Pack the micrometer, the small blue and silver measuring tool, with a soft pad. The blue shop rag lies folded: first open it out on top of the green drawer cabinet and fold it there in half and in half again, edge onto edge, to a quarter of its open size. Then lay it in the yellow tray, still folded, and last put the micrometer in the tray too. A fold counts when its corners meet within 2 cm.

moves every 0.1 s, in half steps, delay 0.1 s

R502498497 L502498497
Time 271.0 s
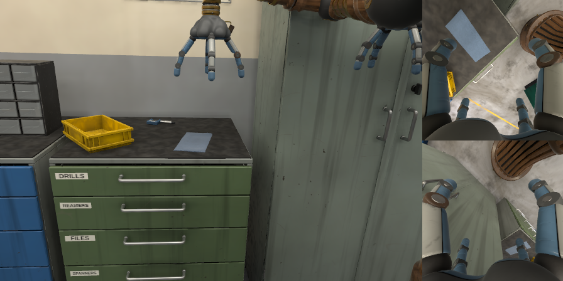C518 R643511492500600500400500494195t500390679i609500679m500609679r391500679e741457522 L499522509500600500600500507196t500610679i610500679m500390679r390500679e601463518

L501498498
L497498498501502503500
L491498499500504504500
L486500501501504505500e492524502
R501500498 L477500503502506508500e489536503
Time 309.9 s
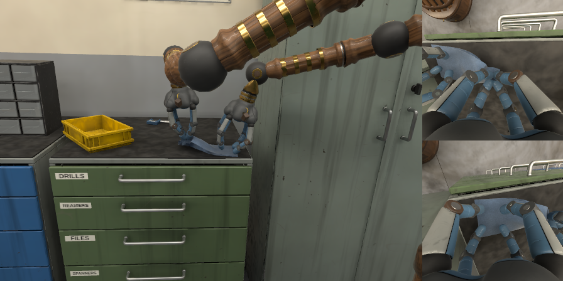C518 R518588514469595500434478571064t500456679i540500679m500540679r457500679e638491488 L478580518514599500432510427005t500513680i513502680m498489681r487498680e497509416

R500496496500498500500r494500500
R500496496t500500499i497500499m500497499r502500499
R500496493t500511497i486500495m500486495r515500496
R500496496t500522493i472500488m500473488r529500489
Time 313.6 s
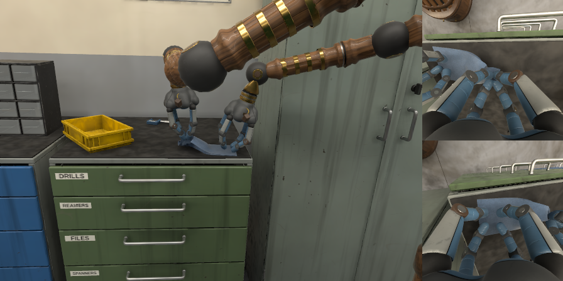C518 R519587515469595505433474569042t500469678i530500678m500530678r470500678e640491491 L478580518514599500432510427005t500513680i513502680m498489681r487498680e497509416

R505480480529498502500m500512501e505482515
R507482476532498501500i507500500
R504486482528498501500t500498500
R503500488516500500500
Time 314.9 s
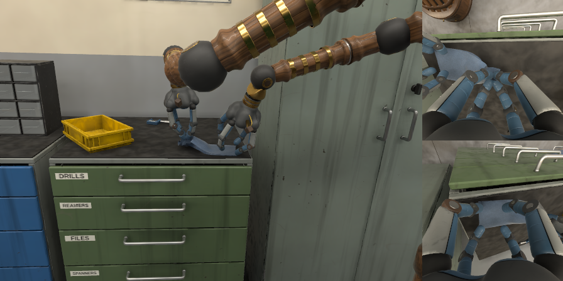C518 R520586512468591528432458560064t500458679i542500679m500542679r458500679e642489493 L478580517514599500432510427005t500513680i513502680m498489681r487498680e497509416

R506498494
R506502494
R505504496
R504504498
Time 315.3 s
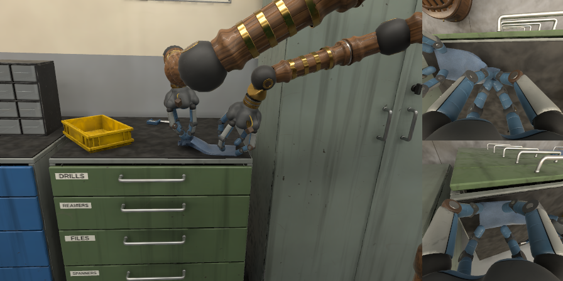C518 R520587511468591528432458560063t500459678i542500679m500542679r458500679e642489493 L478580518514599500432510427005t500513680i513502680m498489681r487498680e497509416

hold
R501502498
R501502498t500497502
Rt500496502
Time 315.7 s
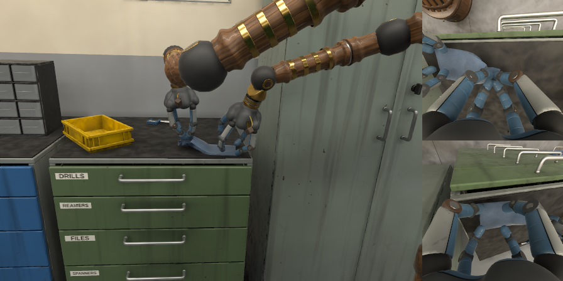C518 R520587511468591528432458560061t500461678i542500679m500542679r458500679e642489493 L478580518514599500432510427005t500513680i513502680m498489681r487498680e497509416

hold
Rt500494502 L499498497t500489494i485498492m502517490r515502492
L489500491t500491495i488498493m502514492r512502493
Rt500493502 L481504489t500492496i490498494m502512493r510502494
L478504486t500493496i491499495m502511494r509502495
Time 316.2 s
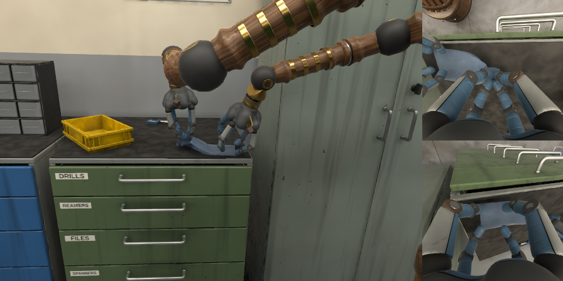C518 R520587511468591528432458560062t500460678i542500679m500542679r458500679e642489493 L476581516514599500432510427006t500514680i513501680m498488681r486498680e497509416

Rt500493502 L480502487t500493497i492499496m502510495r509502496
Rt500493503 L480500490t500494497i493499496r508503496
Rt500492503 L482500491m502509495
L484498492i493499497r507502496
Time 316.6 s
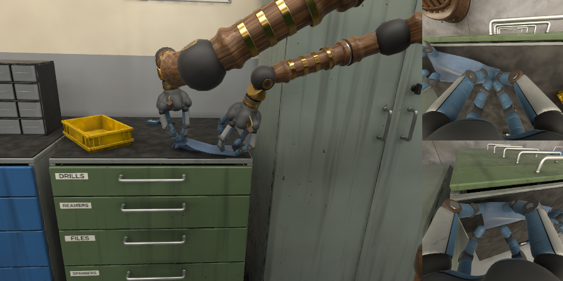C518 R520587511468591528432458560063t500460678i542500679m500542679r458500679e642489493 L471582514515599500432510427006t500514680i514501680m499488681r486498680e496508416

L484498492m501509495
Rt500491502 L484498492t500495497i494498497r506503497
L485498493m501508496
L491498495t500495498
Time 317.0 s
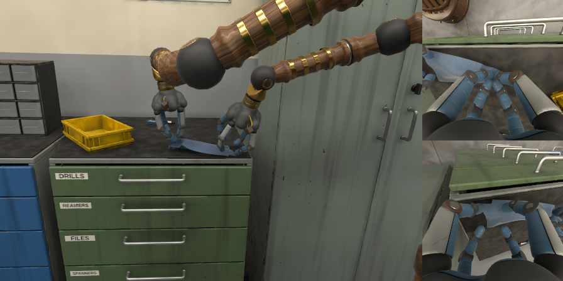C518 R520587511468591528432458560063t500459678i542500679m500542679r458500679e642489493 L467582513515599500432510427006t500513680i514501680m499488681r487497680e496508416

hold
Rt500490503
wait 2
Rt500490503 Lt500496498i494499498m501508496r505503498
Rt500489503 L498496499i495499498
L491494499
L485494498
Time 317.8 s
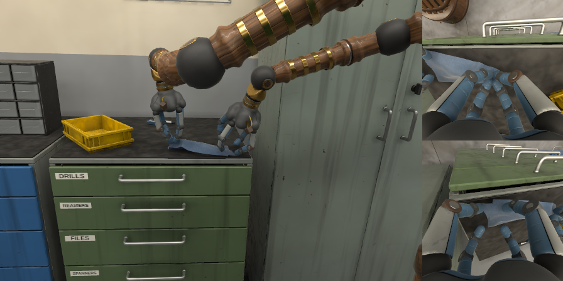C518 R520587511468590528432457560063t500459678i542500679m500542679r458500679e642489493 L467582513515599500432510427007t500513680i514501681m500487682r486497680e496507416

Rt500489504 L485494498
L487494499
L487494499m500507497
Rt500490503 L489496498
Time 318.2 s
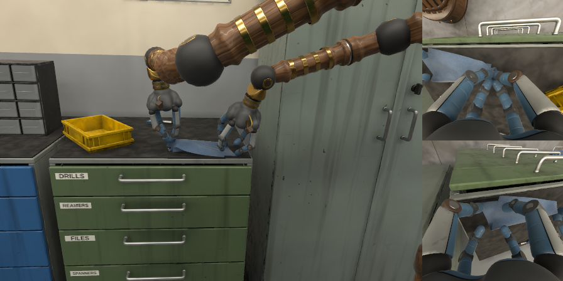C518 R520587511468591528432458560065t500458679i542500679m500542679r458500679e642489493 L462581513514599500432510427006t500513680i514502680m500488681r487498680e495506417

L494496499
hold
hold
L504498498
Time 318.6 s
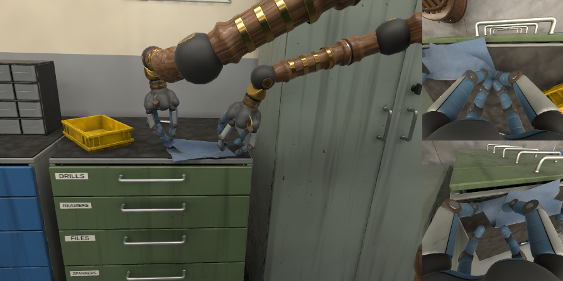C518 R520587511468591528432458560065t500457679i542500679m500542679r458500679e642489493 L461581513514599501432510427005t500513680i514502680m500488682r487498680e495505418

Rt500490502
L504498498
hold
L504498498
Rt500491502
Rt500492502
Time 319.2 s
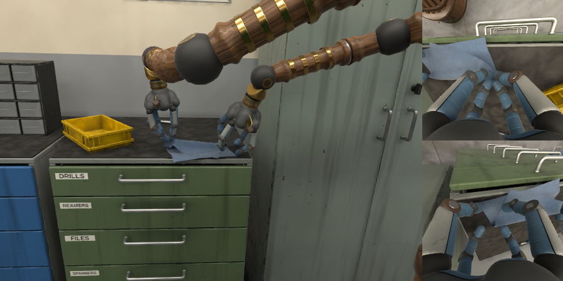C518 R520587511468591528432458560065t500457679i542500679m500542679r458500679e642489493 L461581513514599501432510427005t500513680i514502680m499488682r486498680e495506418

hold
hold
Rt500493503
hold
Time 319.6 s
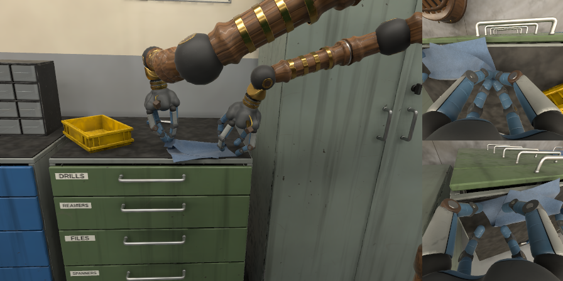C518 R520587511468591528432458560065t500457678i542500679m500542679r458500679e642489493 L461581513514599501432510427005t500513680i513502680m499488682r486498680e495506418

hold
Rt500493503
hold
hold
Rt500493502
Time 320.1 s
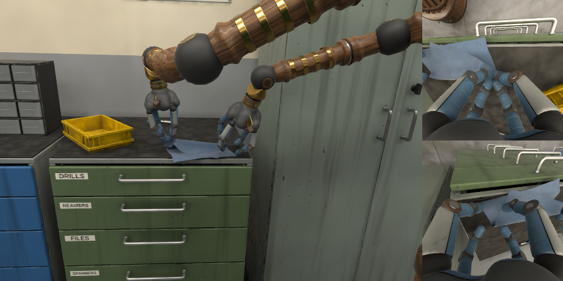C518 R520587511469591528432458560064t500458679i542500679m500542679r458500679e642489493 L461581513514599501432510427005t500513680i513502680m499488681r486498680e495505418

hold
Rt500494502
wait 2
L508474514504498500500t500495498i494498497m501508496r507502497e493486507
Rt500494502 L514452530509496501500t500492496i490498495m501513493r511502494
L516446535511496502500t500489494i485498492m501517490r516502491
L517454541512496500500m502518490
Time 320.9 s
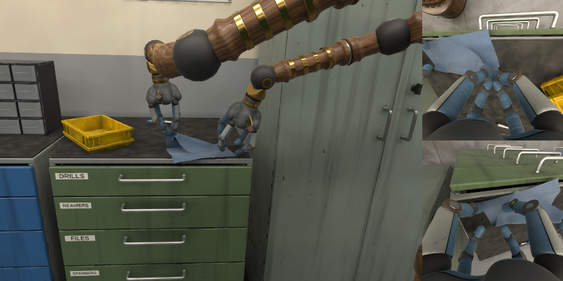C518 R520587511469591528432458560064t500458679i542500679m500542679r458500679e642489493 L463574519513599506434513426004t500512680i512502680m498489681r487498680e494503418

L516464550516496500500
L518474558521498501500
L520482564521498501500
L520492564521498501500e510510522
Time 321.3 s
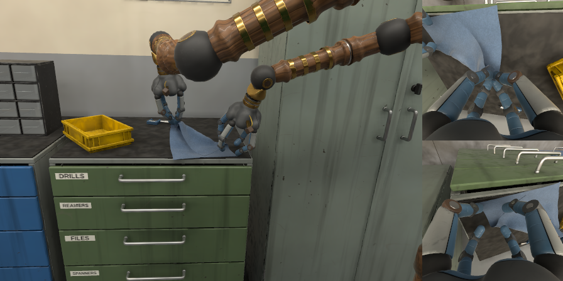C518 R520587511469591528432458560064t500458679i542500679m500542679r458500679e642489493 L467568532513597519435523427004t500512680i511503679m498489681r487498680e495505421

Rt500494501 L516504559520498503500e512514519
L514516551518498502500e515520518
L513526541516498500500e516522517
L510532534513500501500
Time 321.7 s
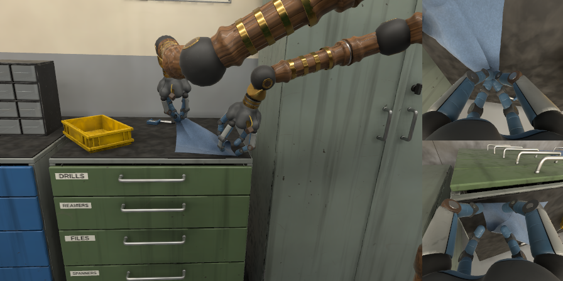C518 R520587511469591528432458560064t500458678i542500679m500542679r458500679e642489493 L470571545512594532436532430004t500512680i511503679m499489681r487498680e498508424

L509534531512500503500
Rt500495502 L510532530511498502500
L505518515508498502500
Rt500495503 L502504504
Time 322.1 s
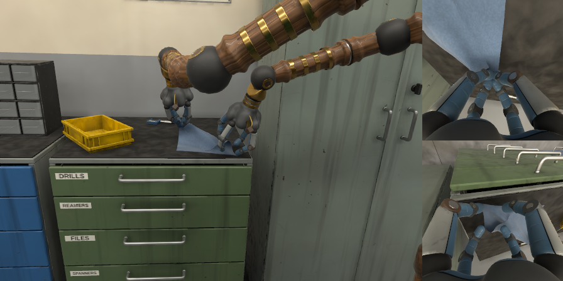C518 R520587511468591528432458560064t500458678i542500679m500542679r458500679e642489493 L471578552511592538436536432004t500512680i511503679m499489681r487498680e501512427

hold
hold
L502498497
hold
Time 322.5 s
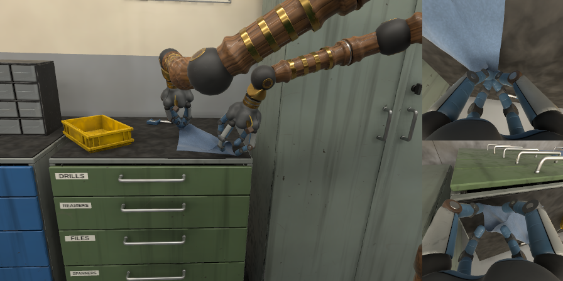C518 R520587511469591528432458560063t500459679i542500679m500542679r458500679e642489493 L471578552511592539436536432004t500512680i511502679m499489681r487498680e501513426

hold
hold
Rt500493502
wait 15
Rt500493501
L502504501501500498500
L500514507503500499500
Rt500493502 L498522511504500500500
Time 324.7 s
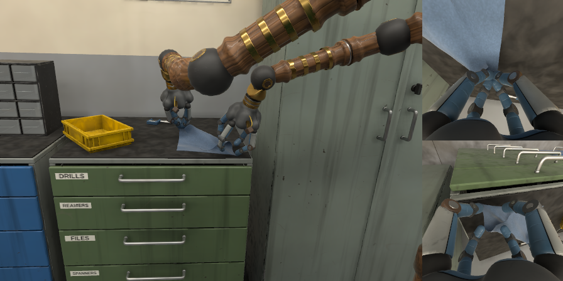C518 R520587511468591528432458560064t500458678i542500679m500542679r458500679e642489493 L471580552511591539436537432004t500512680i511502679m499489681r487497680e502513427

L499524509
L500522507
Rt500493503 L501522505
L503516502
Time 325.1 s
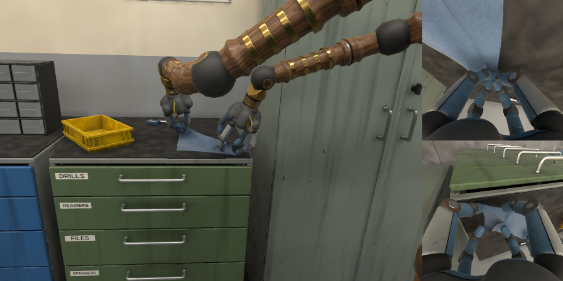C518 R520587511468591528432458560064t500458678i542500679m500542679r458500679e642489493 L470585555511591540436538433004t500512680i511502679m499489681r487497680e503515430

Rt500494503 L503506499
L503500499502500501500
hold
hold
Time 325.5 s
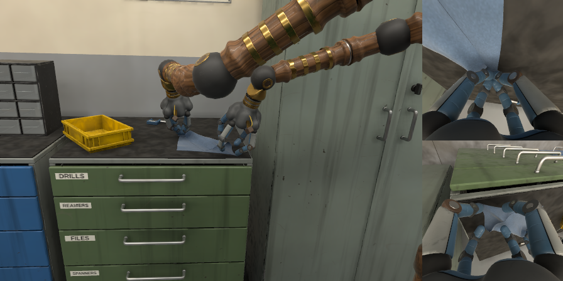C518 R520587511468591528432458560064t500458679i542500679m500542679r458500679e642489493 L470587555511591541436538433004t500512680i511502679m499489681r487497680e504515430

hold
hold
L501496498
hold
L501496498
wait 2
L503496499m501517490
L502496501t500499497i497498496m501506494r505503495
Rt500493502 L502496501t500517499i516498499m501485498r485503499
L502494501t500529500i529498500m501472498r476502498
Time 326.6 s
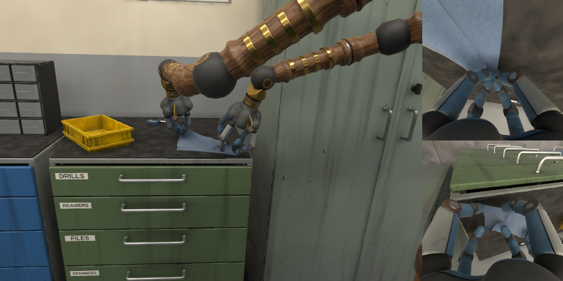C518 R520587511468591528432458560064t500459679i542500679m500542679r458500679e642489493 L470586555511591541436538433005t500513679i512502678m499488680r487498679e504515430

Lt500523500i531498501m501468499r470502500
L503496499t500516500m501478500r479500501
L503496499i509499500m500490500r490500501
L503490499
